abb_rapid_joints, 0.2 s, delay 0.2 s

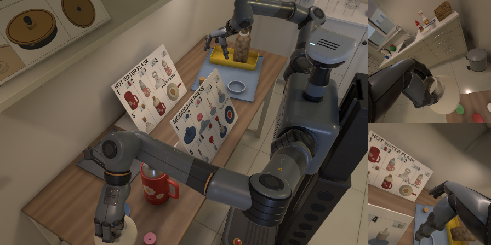R joints 98 115 -72 123 -91 82 -124, 452 -316 343, 0 0 -100, 91 -41 0, 96, tips 17 -12 122, 29 103 125, 6 105 124, -13 40 66. L joints 126 99 -124 98 78 -101 112, 502 570 329, 0 0 -100, 17 -99 0, 42, tips 16 -17 123, 26 -76 124, 6 -75 124, -14 -43 56. Torso joints 617. Base. Camera 212 836 1055, 23 -67 -71, -95 -33 0
T_ROB_R: MoveAbsJ [97.8,114.6,-72.2,122.6,-91.4,81.8,-124.5], vmax, fine, tool0;
T_ROB_R: g_MoveTo 96.0;
T_ROB_R: Set_thumb [16.7,-11.6,122.2];
T_ROB_R: Set_index [28.7,102.8,124.6];
T_ROB_R: Set_middle [5.6,104.8,124.3];
T_ROB_R: Set_ring [-13.1,40.3,66.4];
T_ROB_L: MoveAbsJ [125.8,98.7,-123.9,98.1,77.7,-101.3,111.8], vmax, fine, tool0;
T_ROB_L: g_MoveTo 42.3;
T_ROB_L: Set_thumb [16.2,-16.8,123.3];
T_ROB_L: Set_index [26.2,-76.0,124.1];
T_ROB_L: Set_middle [5.6,-75.1,124.2];
T_ROB_L: Set_ring [-13.6,-42.9,56.0];
Set_torso [617.1];
Set_base [0.0,0.0,0.0];

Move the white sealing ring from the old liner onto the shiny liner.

T_ROB_R: MoveAbsJ [98.3,125.4,-79.0,118.3,-93.6,79.4,-130.8], vmax, fine, tool0;
T_ROB_R: Set_thumb [16.8,-11.7,122.7];
T_ROB_R: Set_index [28.8,103.7,124.1];
T_ROB_R: Set_middle [5.6,105.0,124.3];
T_ROB_R: Set_ring [-13.3,40.1,65.7];
T_ROB_L: MoveAbsJ [125.8,98.8,-123.9,98.2,77.6,-101.3,111.9], vmax, fine, tool0;
T_ROB_L: g_MoveTo 27.5;
T_ROB_L: Set_thumb [20.9,-55.8,111.4];
T_ROB_L: Set_index [25.2,-54.3,118.2];
T_ROB_L: Set_middle [5.6,-59.3,119.2];
T_ROB_L: Set_ring [-13.4,-42.5,56.4];
